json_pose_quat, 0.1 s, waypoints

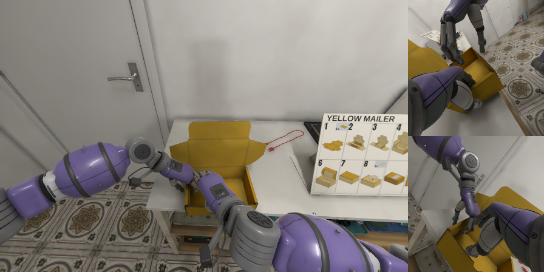R 400 22 877, 34 16 -93, 81 45 38, 57, tips 15 11 125, 21 83 126, 4 83 126, -12 83 122. L 450 96 808, 2 -3 -100, -6 100 -3, 26, tips 15 -37 124, 21 -77 125, 4 -79 125, -13 -77 121. Base. Camera 172 7 1314, 74 6 -66, 8 -100 0
{"right": {"position": [0.400, 0.022, 0.877], "rotation": [0.108, 0.502, 0.843, 0.158], "gripper": 0.057, "thumb": [0.015, 0.011, 0.125], "index": [0.021, 0.083, 0.126], "middle": [0.004, 0.083, 0.126], "ring": [-0.012, 0.083, 0.122]}, "left": {"position": [0.450, 0.096, 0.808], "rotation": [0.010, -0.029, 0.999, -0.017], "gripper": 0.026, "thumb": [0.015, -0.037, 0.124], "index": [0.021, -0.077, 0.125], "middle": [0.004, -0.079, 0.125], "ring": [-0.013, -0.077, 0.121]}, "base": [0.000, 0.000, 0.000]}

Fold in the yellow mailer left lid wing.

{"right": {"position": [0.426, -0.013, 0.874], "rotation": [0.051, 0.402, 0.910, 0.087], "gripper": 0.056, "ring": [-0.012, 0.082, 0.122]}, "left": {"position": [0.443, 0.100, 0.855], "rotation": [0.008, -0.029, 0.999, -0.018], "gripper": 0.047, "thumb": [0.015, -0.019, 0.124], "index": [0.021, -0.081, 0.125], "middle": [0.004, -0.081, 0.125], "ring": [-0.013, -0.079, 0.121]}, "base": [0.000, 0.000, 0.001]}
